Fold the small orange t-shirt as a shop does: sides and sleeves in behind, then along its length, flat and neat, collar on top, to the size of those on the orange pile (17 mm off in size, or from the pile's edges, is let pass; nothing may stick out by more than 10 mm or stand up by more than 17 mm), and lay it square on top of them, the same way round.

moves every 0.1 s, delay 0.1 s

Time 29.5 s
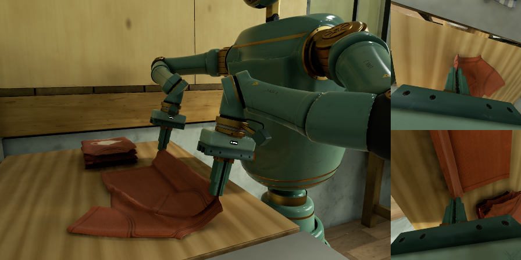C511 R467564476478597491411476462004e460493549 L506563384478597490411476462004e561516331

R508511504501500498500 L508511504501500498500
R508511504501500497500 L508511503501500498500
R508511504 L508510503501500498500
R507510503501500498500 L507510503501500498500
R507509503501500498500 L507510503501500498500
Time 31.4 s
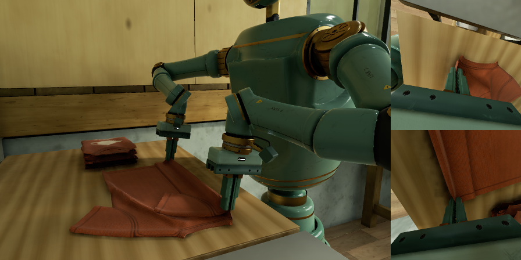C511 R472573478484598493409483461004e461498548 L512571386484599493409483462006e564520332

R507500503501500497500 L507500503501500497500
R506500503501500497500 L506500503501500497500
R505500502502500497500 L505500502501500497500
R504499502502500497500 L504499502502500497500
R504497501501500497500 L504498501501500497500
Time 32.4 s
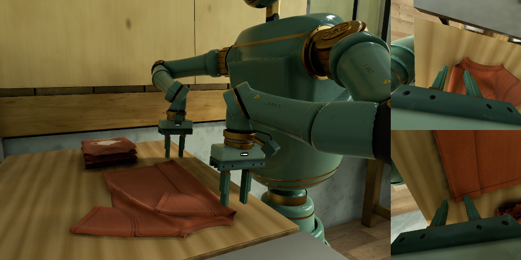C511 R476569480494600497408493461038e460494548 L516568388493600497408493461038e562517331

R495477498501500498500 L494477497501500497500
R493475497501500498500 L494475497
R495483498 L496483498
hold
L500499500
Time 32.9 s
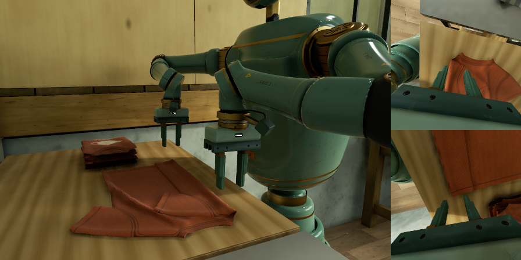C511 R474560479497600498408496461038e460490549 L514558387496600499408496461038e559511329

hold
R498500499500500500496 L496499500500500500503
R485499493 L479498497500500500503
R471499486501500499500 L460496494500500500496e476503509
R463500483501500498497 L450496493e471504512
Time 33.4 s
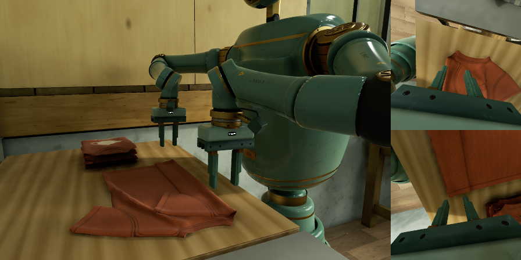C511 R468560476497600499408497461034e459489546 L505557386497600499408496461041e553511331

R463500482 L449496494e470503513
R466499484 L452497494500500500500e471502514
R468499485500500500500 L454498494e473503515
R470500486500500499500 L455499493
R472500487 L457499493
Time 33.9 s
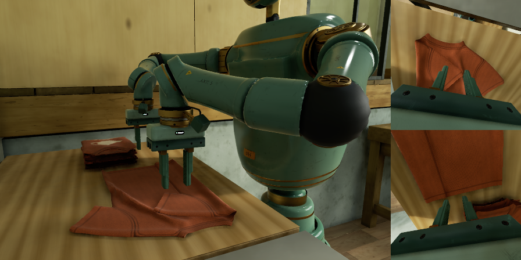C511 R450560468500600500408500461031e456488538 L480556383498600499408498461037e538512339

R474500488500500500500 L458501494500500501503
R475500488 L458502494
R475502488 L457504493500500500496
R475504488 L457506493
R476505489 L459509494500500500500
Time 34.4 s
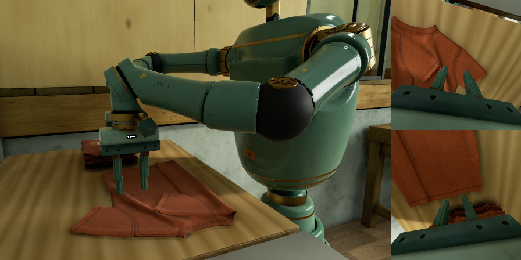C511 R436561461500600500408500461031e454489530 L458557379499600499408499461036e525512350

R478506490 L462510494
R480507491 L465510494500499500500
R483507492 L469510495
R487507493 L475511496500500501500
R491507495 L481511497
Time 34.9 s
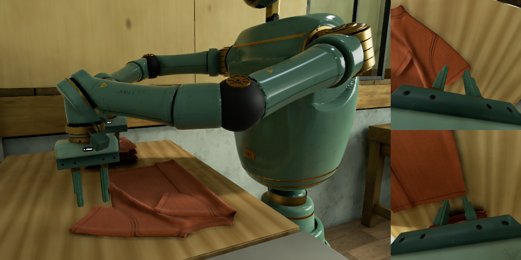C511 R427565457500600500408500461031e452491522 L441563377500600500408501461036e513511365

R493508496 L486511498500500501500
R495509497 L490511499
R497510498 L492513499
R498511499 L494513499499500500500
R498510499 L496511499
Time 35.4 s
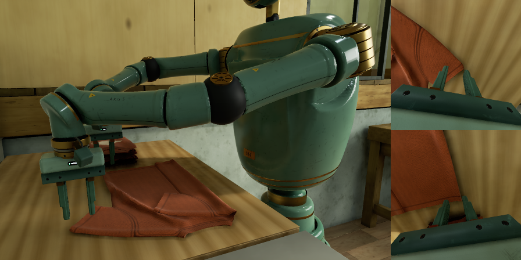C511 R424570455500600500408500461031e452494519 L435569376500600501408501461036e508510374

R499510499 L498510499
R500508499 L499508500
R500507500 L500507501
R500506500 L500506500
R501506500 L501505500
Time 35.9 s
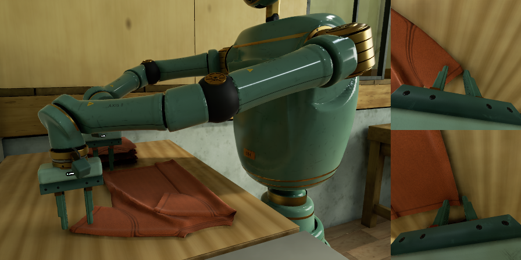C511 R423575455500600500408500461031e452497517 L435574376500600500408500461036e507511378

R501505500 L500504500
R501504501 L500504500
R500504501
R500503500 L501501500
L501502500
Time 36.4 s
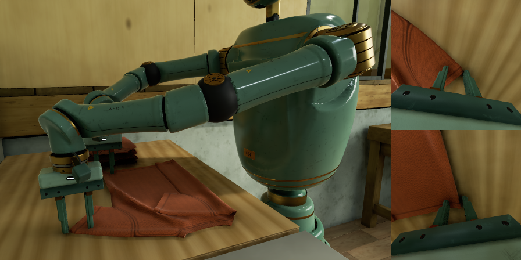C511 R423577455500600500408500461031e453498517 L435575376500600500408500461036e506511379

R500501500
hold
hold
R500501500500500500497 L500501500500500500497
R500501500500500500496
R500501500500500500497 L500501500500500500497
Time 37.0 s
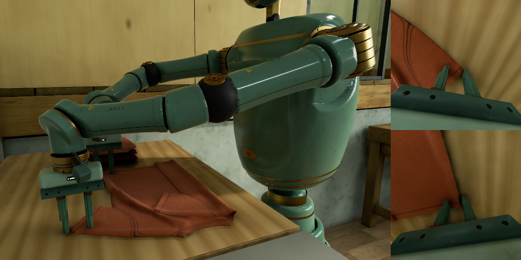C511 R423577455500600500408500461027e453498517 L435575376500600500408500461033e506511379

hold
R500501500500500501497 L500501500500500501497
hold
R500501500500500500497 L500502500500500500497
hold
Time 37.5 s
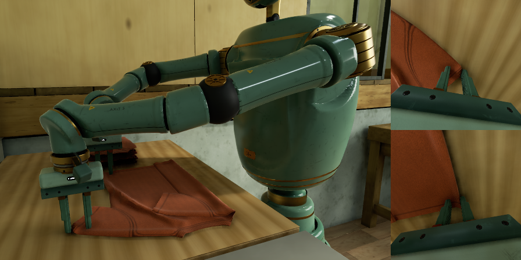C511 R423577455500600500408500461020e453498517 L435575376500600500408500461025e507511379

R500501500500500500497 L500501500500500500497
hold
R500501500500500500497 L500502500500500500497
hold
R500501500500500500497 L500501500500500500497
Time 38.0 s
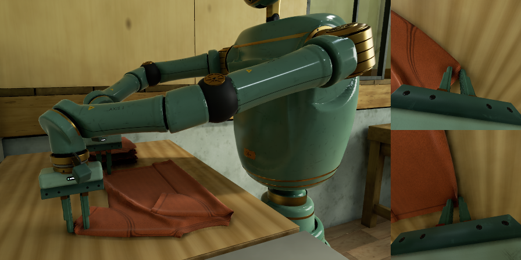C511 R423577455500600500408500461014e453498517 L435575376500600500408500461019e506511379

hold
R501501500500500501497 L500502499500500501497
R501501500
R500501500500500500497 L500501500500499500497
hold
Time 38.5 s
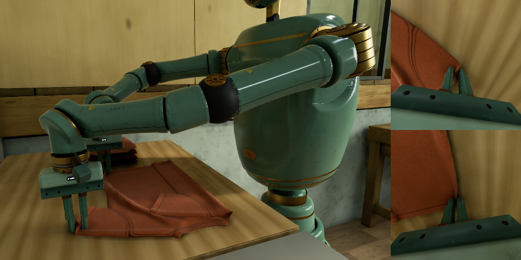C511 R423577455500600500408500461003e453498517 L435575376500600500408500461011e506511379

L500502500500500500497
hold
L500502500500500500497
hold
hold
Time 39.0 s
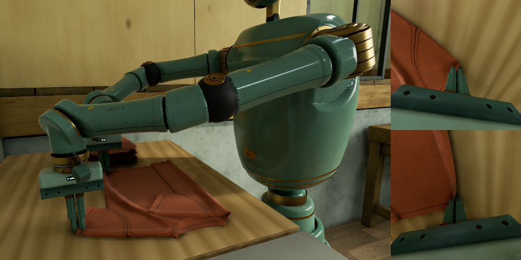C511 R423577455500600500408500461003e453498517 L435575376500600500408500461003e506511379

hold
hold
L501501500500500500508
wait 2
L500502500
hold
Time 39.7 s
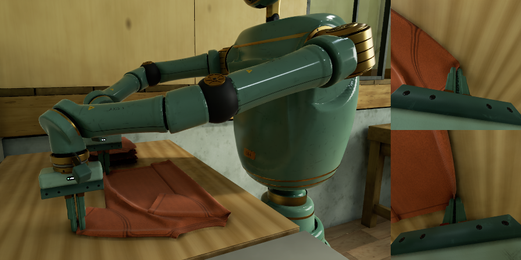C511 R423577455500600500408500461003e453498517 L435575376500600500408500461004e506511379

hold
hold
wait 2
R501499501500500500497 L502497500500500500506
R502496501 L503492501
R503494502 L505488501
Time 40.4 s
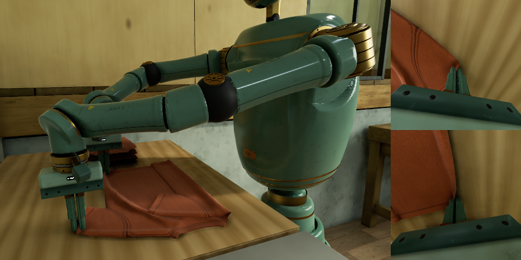C511 R424577455500600500408500461003e452498517 L435575376500600500408500461003e507511377

R504492502500500500506 L507486502
R504493502 L509486504500500500500
R504494502 L510486504
R505494502 L512486504500500500500
R506494502 L513485505
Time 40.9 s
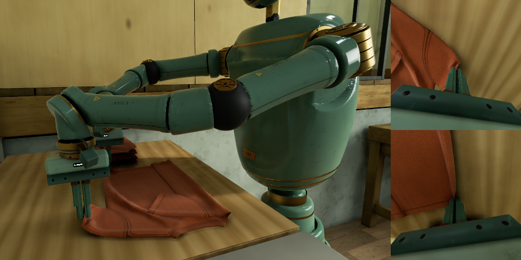C511 R425573456500600500408500461003e452496520 L439568377500600500408500461003e512513368

R506494502 L515485506
R506494503 L515485506
R505494503 L515485506
R506494502 L515485506
R506495502499500501500 L514485506500500500500
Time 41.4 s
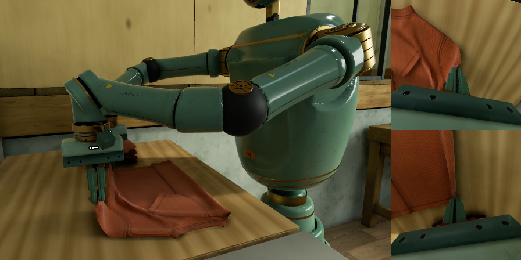C511 R428570457500600500408500461003e453494522 L446560380500600500408499461003e517513360

R506494503499500502500 L513485506500500501500
R505494503499500502500 L513485506500500501500
R505494502499500502500 L514485506499500501500
R505495502499500502500 L513486506499500501500
R506495502499499502500 L513486506499500501500
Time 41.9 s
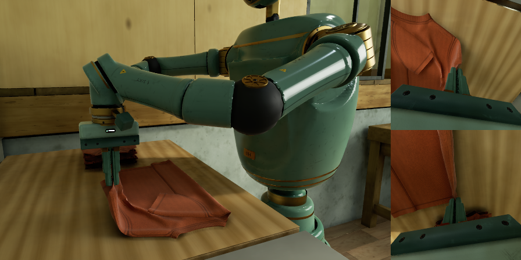C511 R431568458497600498408496461003e453493526 L453553383497600499408497461003e520511354

R506495502499500502500 L513488506500500501500
R505495502499500502500 L513489506500500502500
R505496502499500503500 L513491505499500502500
R505497502498500504500 L513492505499500502500
R505497503498500505500 L513493505499500502500
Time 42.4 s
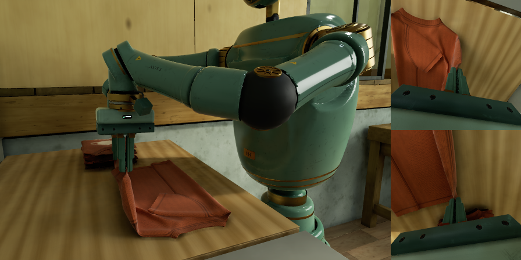C511 R433566459492600497408491461003e454491530 L460547386494600497408493461003e524508349

R505497503498500504500 L513493506499500503500
R505498502498500504500 L512494506499500503500
R505499502498500504500 L511496505499500503500
R504499501499500503500 L508498503
hold
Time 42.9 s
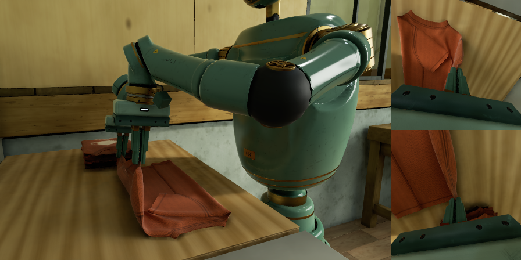C511 R435565460484599493409483462003e455491533 L466545389488599495409488461003e527507345

hold
hold
hold
hold
R502500501500500502500 L504500502499500501500
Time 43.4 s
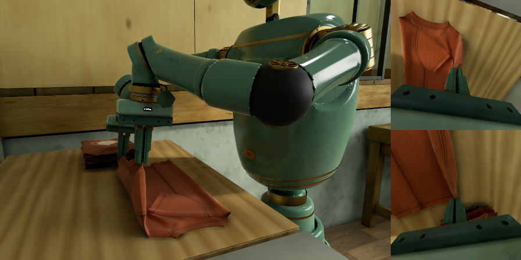C511 R436565460484598493409483462003e454491533 L466545389489599495409488461003e527507345

R503500502499500503500 L509500504499500502500
R504500502498500504500 L512501505499500502500
R505500502498500504500 L512502505500500502500
R505501502498500504500 L511503505499500502500
R505501502498500504500 L511503505499500502500
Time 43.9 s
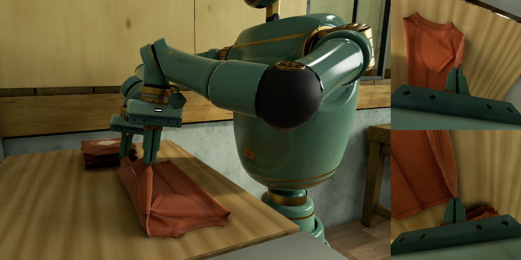C511 R437565461478597490411476462003e455492536 L471546391485599494409484461003e529507344

R505501502498500504500 L512504505499500502500e506507498
R505501502499500504500 L513505505499500502500
R505501502499500504500 L513506505499500502500
R506501502498500504500 L513506505
R506502503498500504500 L513508506500500501500
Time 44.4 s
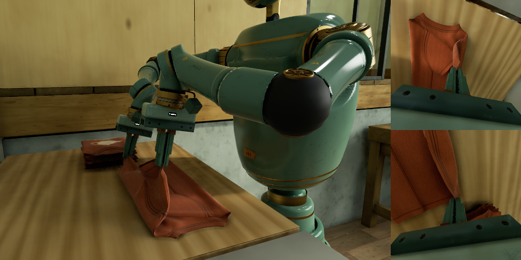C511 R440566462471595488413468463003e456493538 L477549394482598492410480462003e532510342

R505502503498500504500 L514509507499500502500
R505502502498500504500 L514511506499500502500
R505503502498500504500 L514512506
R505503502499500504500 L513512506500500501500
R505503502499500503500 L513511505499500502500
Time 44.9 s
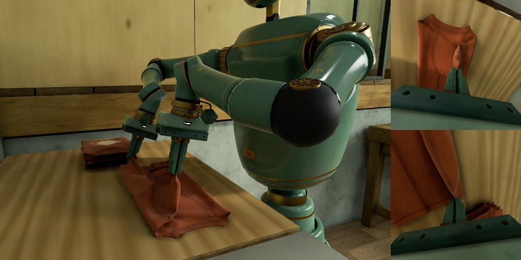C511 R442567463464592485415461464003e457494540 L484555397479597491410477462003e535514342

R505503502499500503500 L513511505
R505504502499500502500 L512511505
R505504502499500502500 L511511505
R504504502499500502500 L510512504
R504503502499500502500 L510512504
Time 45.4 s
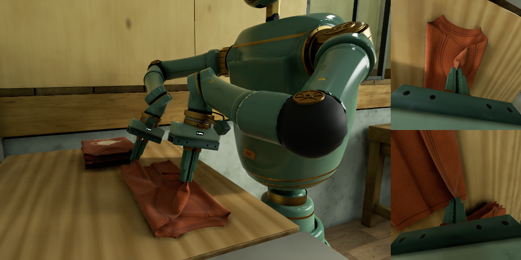C511 R445569464460590483417457465003e458496541 L490561399478597490411476462003e538518342

R504504502499500502500 L510512504
R504504502 L510512504
R504504502499500502500e499498498 L510513504e507514502
R504505501499500502500e495487492 L509513504
R503504501e494480487 L508512504
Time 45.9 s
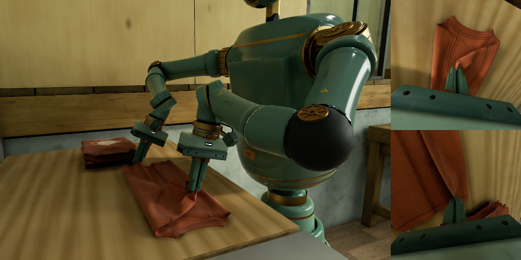C511 R447572465457589482418454465003e457495541 L495568401478597490411476462003e541524343

R501502501500500501500e496484490 L505507503
hold
R501500501
hold
hold
hold
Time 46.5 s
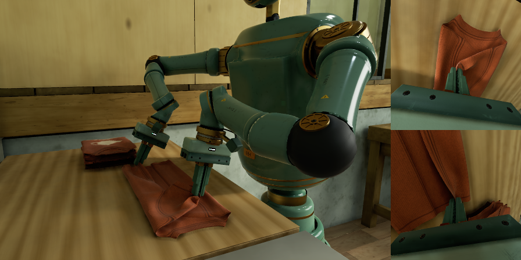C511 R447573465457588482419453465003e456491538 L496570402478597490411476462003e542525343

L502499500
L503500501
R501499500 L503500501
L502500502
hold
R501500501
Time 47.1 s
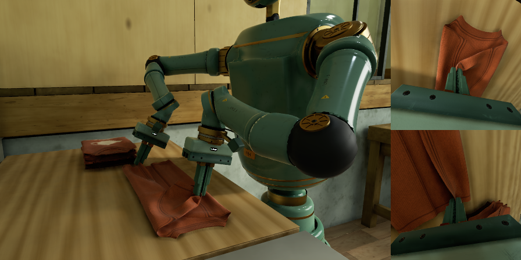C511 R447572465457588482419453465003e456491538 L497570402478597490411476462003e542525343

L501499500
hold
R500499500500500500531e499496497 L501500500500500500535
R502499501501500498500 L503500501501500499500
R504498501502500497500 L505499502502500497500
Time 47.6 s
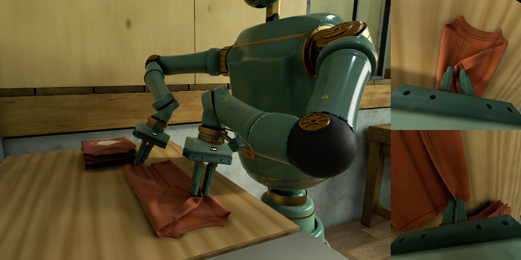C511 R448573466458589482418454465034e456490538 L497570402479597491410477462038e542525343

R506497502502500496500 L506498502502500497500
R506497502502500495500 L506498502501500496500
R506497503502500495500 L506498502501500496500
R505497502502500496500 L505498502501500496500
R506497502502500495500 L505498502502500497500
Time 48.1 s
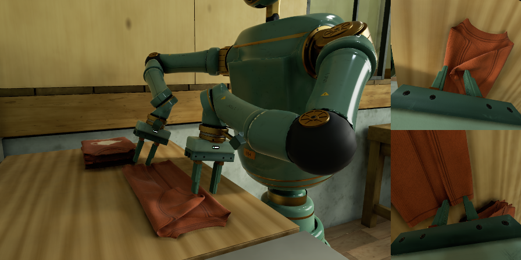C511 R450571467465592485415462464034e456488538 L500569403485599493409484461038e541524343

R506497502502500495500 L505497502502500497500
R505496503502500495500 L506496502501500497500
R506495503502500495500 L505495502501500497500
R506494502502500495500 L503494502501500497500
R505493502502500494500 L502492501501500497500
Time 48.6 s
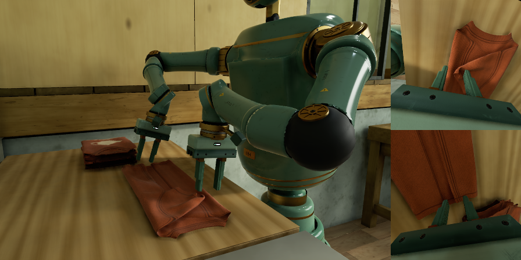C511 R453569468473596488412471462034e456486539 L503567404490599496409489461038e540521342

R503491503503500494500 L501490500502500497500
R503488504503500493500 L500488499502500496500
R503484504503500493500 L498485496501500496500
R502480505503500493500 L497482495501500496500
R501478507504500492500 L496480494502500496500
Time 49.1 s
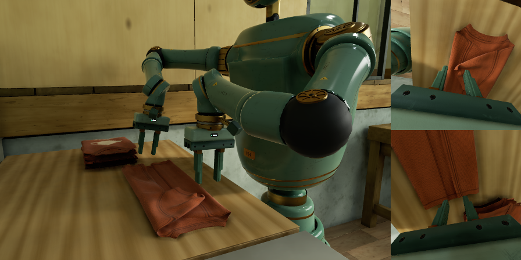C511 R455562470485599493409484461034e457481541 L502560403497600498408496461038e538515340

R500477506504500493500 L496480493502500497500
R500485504502500496500 L497486495501500498500
hold
hold
L500500500
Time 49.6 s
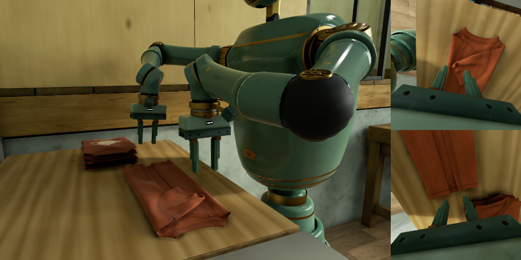C511 R454556471492600496408491461034e458478542 L501554401500600500408500461038e537510339

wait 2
R500499500 L500500500
hold
L500500499
hold
L500500500
hold
L499503502500500500496
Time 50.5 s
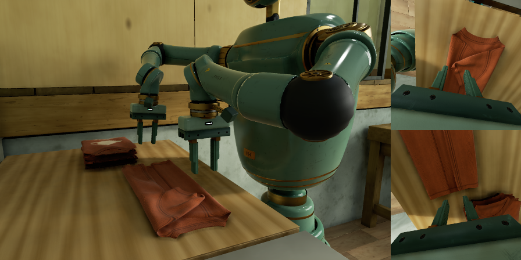C511 R454556471491600496408491461034e458478542 L500555401500600500408500461038e537510339

L497510505e497512506
L496515508500500500496e496516509
L496516508500500500496e497516509
L497515506500500500496
L498515504500500500496
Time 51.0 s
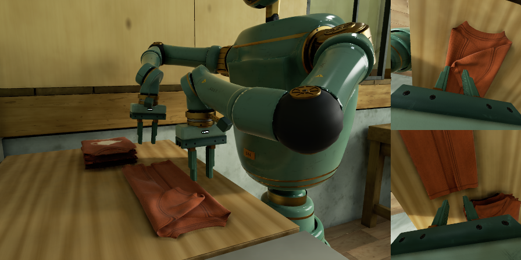C511 R454556471491600496408491461034e458478542 L498562404500600500408500461029e536517342

L499514503500500501496
L499513502500500501496
L500513501500500500496
L501513501500500500496
L500512501500500500496
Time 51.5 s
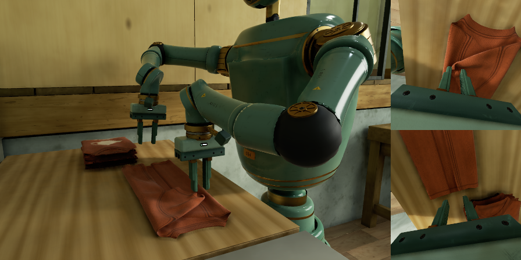C511 R454556471491600496408491461034e458478542 L498569405500600500408500461018e537522344

L500512500500500500496
L500511500500500500496
L501511500500500501496
L501508500500500501497
L501504500500500500497
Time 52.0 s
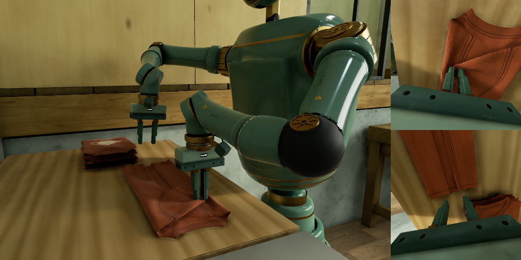C511 R454556471491600496408491461034e458478542 L498575405500600500408500461009e539526345

hold
hold
L500495500
L500491500
L500488500
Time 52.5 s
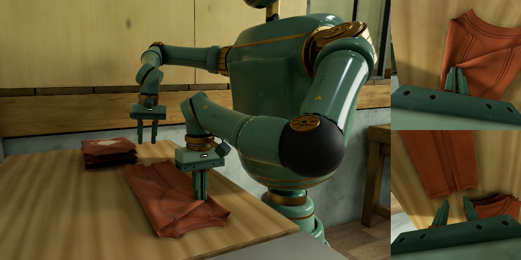C511 R454556471492600496408491461034e458478542 L498573405500600500408500461005e538525345

L500486500
L500484501
L499483503e492491500
L498481506
L496480508
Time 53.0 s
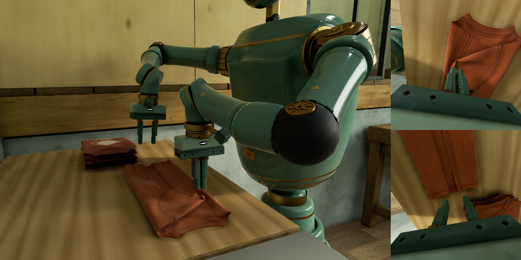C511 R454556471491600496408491461034e458478542 L497565406500600500408500461005e535520344

L495479509
L495480510
L497486507
hold
hold
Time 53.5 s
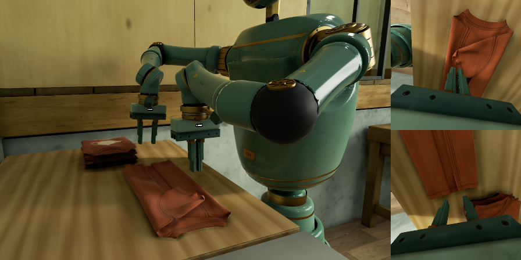C511 R454556471491600496408491461034e458478542 L496557410500600500408500461005e529513346

hold
B496499500
B487495500
R502499501 B477490500
R503498502500500500500 B473489500
B480492500
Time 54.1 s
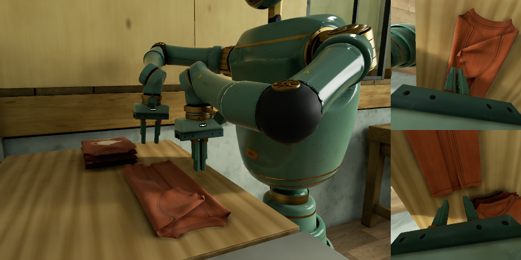C511 R459556476492600497408491461034e464478548 L500557415500600500408501461005e535513352

hold
hold
hold
hold
hold
